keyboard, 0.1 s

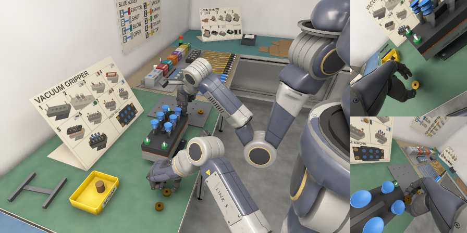R 33 474 724, 0 100 1, -18 -1 98, 19, tips 16 29 124, 25 61 126, 6 66 126, -9 40 58, -21 40 52. L -27 566 433, 0 100 0, 92 0 -39, 37, tips 15 -21 125, 24 -73 126, 6 -73 126, -10 -40 66, -22 -39 59. Base. Camera 1411, 0 57 82, 100 0 0

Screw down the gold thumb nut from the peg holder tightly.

R> z4 thumb 0 -2 0 index 0 3 0 middle 0 2 0
